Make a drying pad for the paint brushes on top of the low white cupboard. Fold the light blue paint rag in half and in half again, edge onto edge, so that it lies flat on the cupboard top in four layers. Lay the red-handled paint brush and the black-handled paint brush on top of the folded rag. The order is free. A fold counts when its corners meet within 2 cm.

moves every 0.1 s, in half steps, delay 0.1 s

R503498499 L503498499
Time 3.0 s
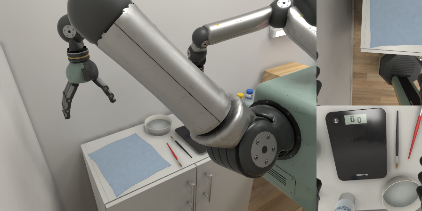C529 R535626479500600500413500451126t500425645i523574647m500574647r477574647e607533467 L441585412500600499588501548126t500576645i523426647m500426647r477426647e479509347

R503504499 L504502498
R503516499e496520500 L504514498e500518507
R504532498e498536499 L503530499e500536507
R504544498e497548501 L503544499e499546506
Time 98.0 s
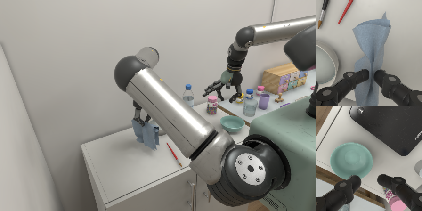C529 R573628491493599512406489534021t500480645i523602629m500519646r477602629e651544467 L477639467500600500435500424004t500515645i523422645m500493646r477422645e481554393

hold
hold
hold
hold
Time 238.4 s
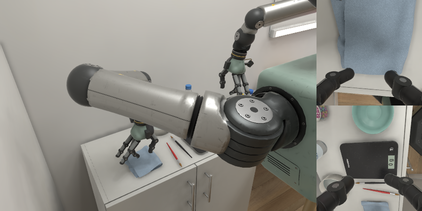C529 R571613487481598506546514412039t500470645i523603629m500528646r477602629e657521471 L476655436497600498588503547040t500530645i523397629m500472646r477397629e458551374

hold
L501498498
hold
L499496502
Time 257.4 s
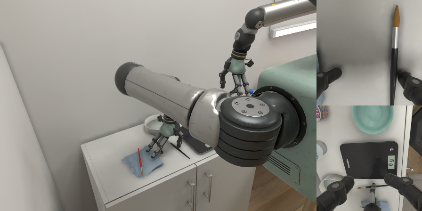C529 R571613487481598506546514412039t500471645i523603629m500528646r477602629e657521471 L504672460495600498588505547075t500548645i523398629m500456646r477400631e478562405

Lt500492500
hold
hold
hold
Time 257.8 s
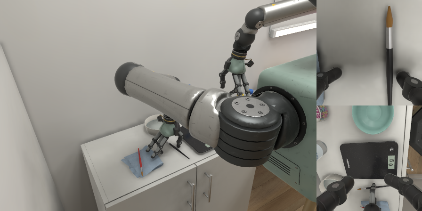C529 R571613487481598506546514412039t500470645i523603629m500528646r477602629e657521471 L504672460495600498588505547073t500546645i523398629m500456646r477400631e478562405

L496502495t500495495m500504495r500498498
L498498496t500493491m500508491
L501492498t500491487m500510487
L504484500t500491488m500510489
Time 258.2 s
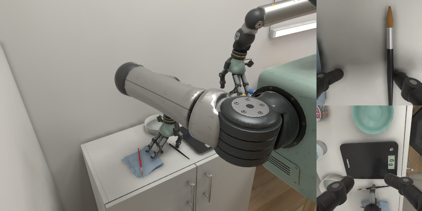C529 R571613487481598506546514412039t500471645i523603629m500528646r477602629e657521471 L503672459495600497588506547063t500541641i523398629m500460642r477400632e478562405

L505482499t500492492m500510493r500497497
L505484499t500494495m500510497
L506488501499500502500m500509499
L508490502t500498500
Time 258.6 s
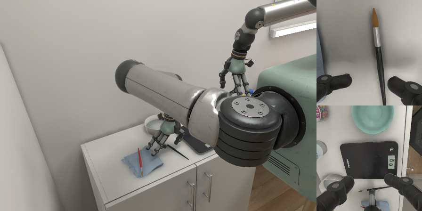C529 R571613487481598506546514412039t500471645i523603629m500528646r477602629e657521471 L504669460494600497588507547040t500530629i523398629m500473631r477401632e479560405

L510492503499500502500t500496501m500506499
L512492503498500503500t500493502
L514494504498500503500t500495501m500503500
L513496506500500504500t500496500
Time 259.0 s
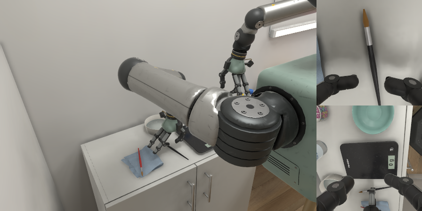C529 R571613487481598506546514412039t500471645i523603629m500528646r477602629e657521471 L506667461492600496588509547028t500526629i523398629m500480630r477401632e481559407

L511496504t500496499
L510496503499500502500t500496500
L508496502499500502500t500500499i500500501m500503499r500497497
L506498501499500502500t500499499i500504503m500506498r500500499
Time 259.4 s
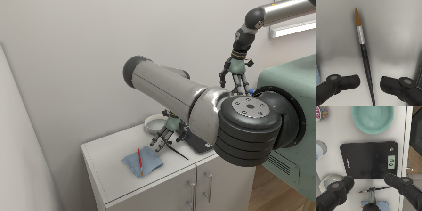C529 R571613487481598506546514412039t500471645i523603629m500528646r477602629e657521471 L509667462490599495588511547022t500521629i523398629m500482631r477401632e484559410

Lt500501500i500499500m500501500r500496497
Lt500498500i500499499m500498500r500498498
Lm500497501r500494495
Lr500496496
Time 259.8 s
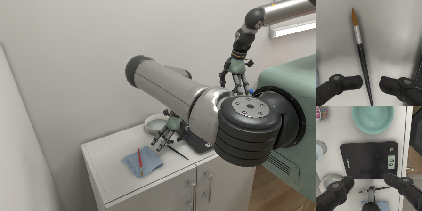C529 R571613487481598506546514412039t500471645i523603629m500528646r477602629e657521471 L510666463489599494587512547019t500521629i523398630m500484630r477402633e486559411

L500498496500498500500t500499500
L499502495499494502500r500498498
L497504493499486502500
L493506491499480502500r500499499
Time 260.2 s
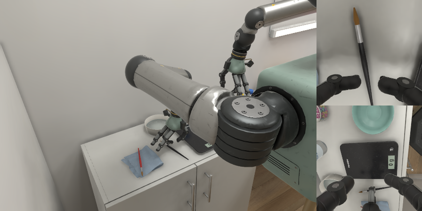C529 R571613487481598506546514412039t500471645i523603629m500528646r477602629e657521471 L509667462489599494586513549019t500520629i523398629m500483630r477398630e486559411

L492510490499476502500
L493514489499476502500
L495516490499480502500
L497520493499488502500
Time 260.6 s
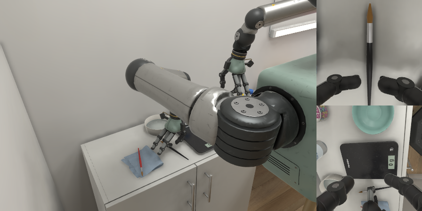C529 R571613487481598506546514412039t500471645i523603629m500528646r477602629e657521471 L508669461489599491577514562019t500520629i523398629m500483630r477398629e485562411

L499524497500496500500
L501522498
L499516497
L499510497
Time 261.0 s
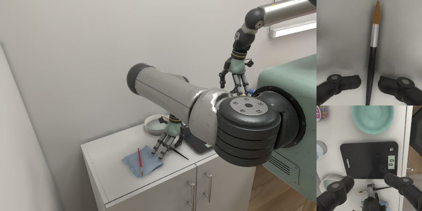C529 R571613487481598506546514412039t500470645i523603629m500528646r477602629e657521471 L508674460489599490573515566019t500520629i523398629m500483630r477398629e486566411

L501506498
L501504498
hold
hold
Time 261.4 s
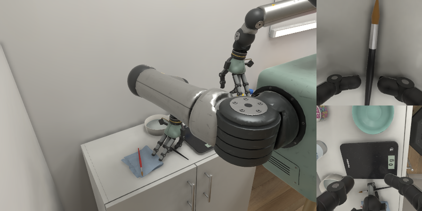C529 R571613487481598506546514412039t500471645i523603629m500528646r477602629e657521471 L508676460489599490573515566019t500519628i523398629m500483630r477398629e486567411

Lt500499501m500502500
Lt500496501m500505500
L499498497
Lt500496501m500505500
Lt500497500m500505500
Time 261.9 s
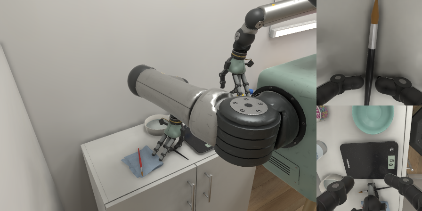C529 R571613487481598506546514412039t500471645i523603629m500528646r477602629e657521471 L508676460489599490573515566011t500516629i523398629m500487630r477398629e486567411

Lt500497500m500505500
Lt500497500m500505500
Lt500496500m500505500
L499500497t500500499i500501501m500502498r500501501
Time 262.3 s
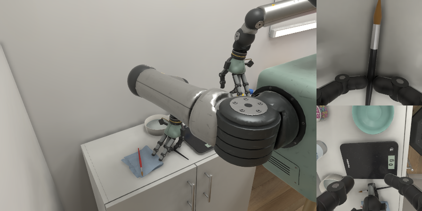C529 R571613487481598506546514412039t500471645i523603629m500528646r477602629e657521471 L508676460489599490573515566004t500513629i523398629m500491631r477398629e486567411

Lt500499498i500504504m500505496r500504503
Li500506505r500506505
Lt500497499i500506505m500505498r500506505
Li500506505m500505498r500506505
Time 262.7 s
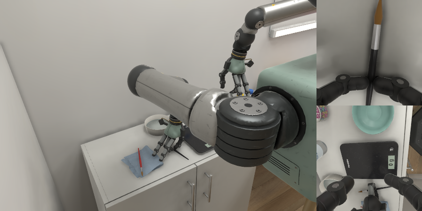C529 R571613487481598506546514412039t500471645i523603629m500528646r477602629e657521471 L507676460489599490573515566004t500513628i523402633m500492630r477402632e486567411

Li500506505r500506505
Lt500497499i500507505r500507505
Li500503502r500507504
Li500501501r500506504
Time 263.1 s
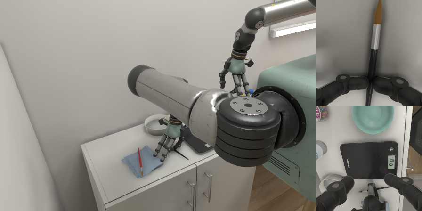C529 R571613487481598506546514412039t500471645i523603629m500528646r477602629e657521471 L508676460489599490573515566004t500513629i523409639m500492630r477409638e486567411

Li500502501r500506504
Lr500506503
Li500502501r500503502
Li500503501r500502501
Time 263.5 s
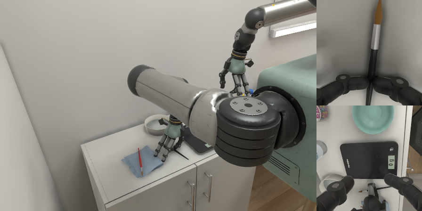C529 R571613487481598506546514412039t500471645i523603629m500528646r477602629e657521471 L508676460489599490573515566004t500513629i523411640m500492630r477417643e486567411

hold
L499498497i500504502
L499492497i500504502
L499484497
L501478498
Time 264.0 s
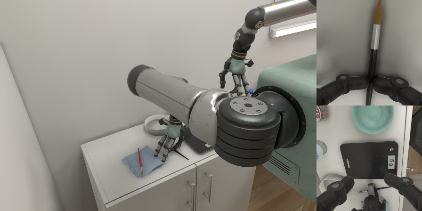C529 R571613487481598506546514412039t500471645i523603629m500528646r477602629e657521471 L507675460489599490573515566003t500513629i523415642m500492630r477417643e486566411

L502474497
L500468496
L499464497
L499464497e504466500
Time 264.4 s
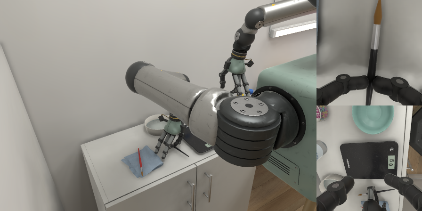C529 R571613487481598506546514412039t500471645i523603629m500528646r477602629e657521471 L508670460489599491573515566003t500513629i523417643m500492630r477417643e485563410

L499466497e508458502
L501476498
hold
hold
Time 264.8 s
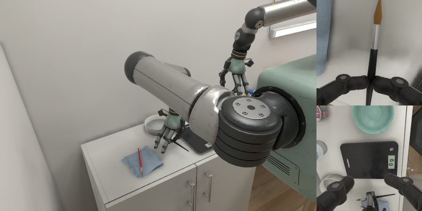C529 R571613487481598506546514412039t500471645i523603629m500528646r477602629e657521471 L508663460489599491573515566003t500513629i523417643m500492630r477417643e485556410

hold
L486492489500510500500
L468484479501520498500
L452478471502528497500
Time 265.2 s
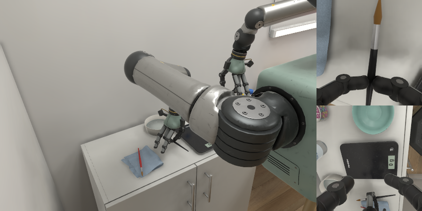C529 R571613487481598506546514412039t500470645i523603629m500528646r477602629e657521471 L506663459489599490575515564003t500513629i523417643m500492630r477417643e485555409

L444478464502534497500
L438484460502536497500
L435492461502536497500
L431502459502536497500
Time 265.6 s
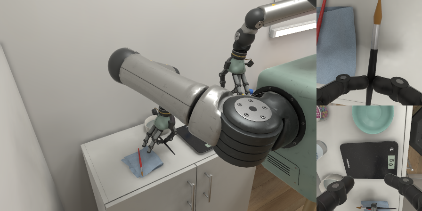C529 R571613487481598506546514412039t500471645i523603629m500528646r477602629e657521471 L495659453489599494589512545003t500513629i523417643m500492630r477417643e475550399

L433510460502534497500
L447528468501526498500
L464540478501518498500e478536478
L484542488e486540489
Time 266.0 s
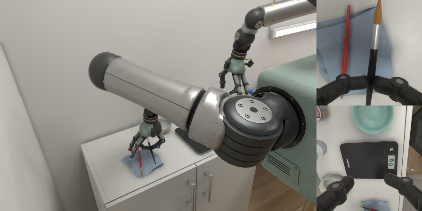C529 R571613487481598506546514412039t500471645i523603629m500528646r477602629e657521471 L481662445491600498597509522003t500513629i523417643m500492630r477417643e466550388

L496536495502502501500
L502524501
L503516499
L501510498
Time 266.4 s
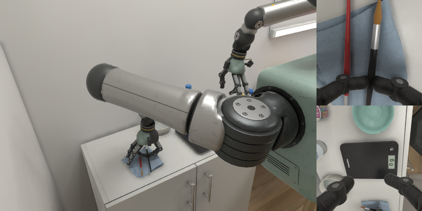C529 R571613487481598506546514412039t500470645i523603629m500528646r477602629e657521471 L479670444491600499598509518003t500513629i523417643m500492630r477417643e465556387

L501508498
L501504498
hold
hold
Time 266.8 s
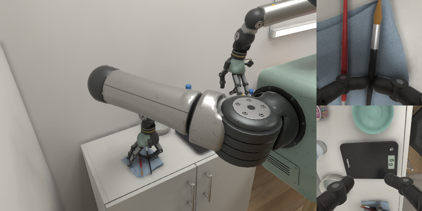C529 R571613487481598506546514412039t500471645i523603629m500528646r477602629e657521471 L479672444491600499598509518003t500513629i523417643m500492630r477417643e465558388

Lm500504498
Lt500499500m500501500
Lt500501500m500499500
hold
Lt500502500m500499500
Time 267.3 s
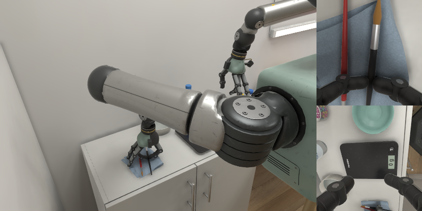C529 R571613487481598506546514412039t500471645i523603629m500528646r477602629e657521471 L479672444491600499598509518004t500513629i523417643m500492631r477417643e465558388

Lt500504500i500493496m500495500r500493496
Lt500507500i500487492m500492500r500487492
Lt500505500i500485490r500487491
Lt500502500i500488491m500495500r500489492
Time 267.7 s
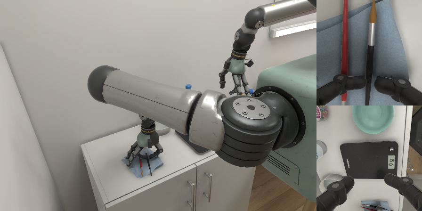C529 R571613487481598506546514412039t500471645i523603629m500528646r477602629e657521471 L479672444491600499598509518011t500516629i523412639m500488631r477411640e465558388

Li500492494r500492493
Li500495496r500494495
Li500497498
Lr500498498
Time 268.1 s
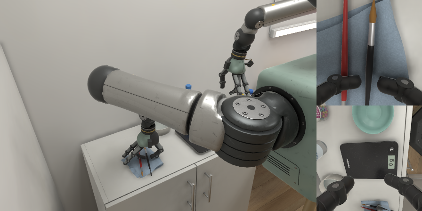C529 R571613487481598506546514412039t500471645i523603629m500528646r477602629e657521471 L479672444491600499598509518018t500519629i523399630m500483631r477400631e465558388

hold
Lr500499499
hold
L501496498
L501488498
L501476498
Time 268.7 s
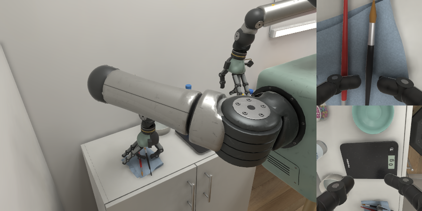C529 R571613487481598506546514412039t500471645i523603629m500528646r477602629e657521471 L479672444491600499598509518018t500519629i523398629m500483631r477397629e465558388

L501458498
L500440496
L499424495
L495412492498498499500
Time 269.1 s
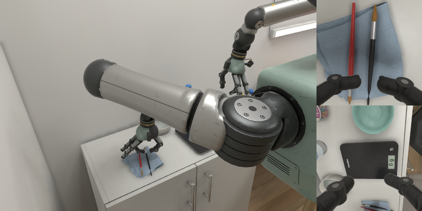C529 R571613487481598506546514412039t500470645i523603629m500528646r477602629e657521471 L479662444491600499598509518018t500519629i523398629m500483631r477397629e464553385

L484408481499492497500
L473414467500488496500
L463422457501484494500
L459428452502482492500
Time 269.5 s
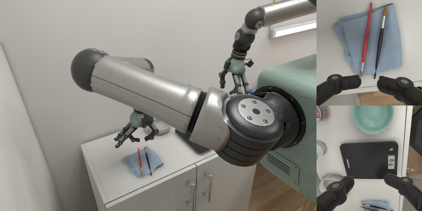C529 R571613487481598506546514412039t500471645i523603629m500528646r477602629e657521471 L475643439493600499597506525018t500519629i523398629m500483631r477397629e461544376

L461438453502482492500e485478435
L465446460501484494500
L475456468500488496500
L483468478499492497500
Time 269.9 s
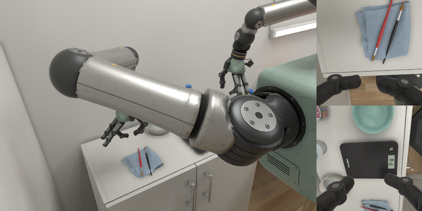C529 R571613487481598506546514412039t500471645i523603629m500528646r477602629e657521471 L466630430499600501593501537018t500519629i523398629m500483631r477397629e457539361

L491482488498496499500
hold
hold
hold
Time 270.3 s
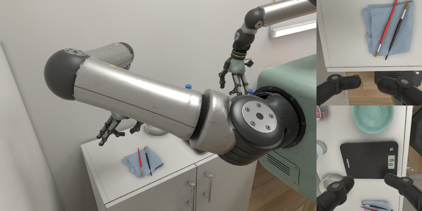C529 R571613487481598506546514412039t500471645i523603629m500528646r477602629e657521471 L464627428500600500592500539018t500519629i523398629m500483631r477397629e457538357

hold
hold
hold
hold
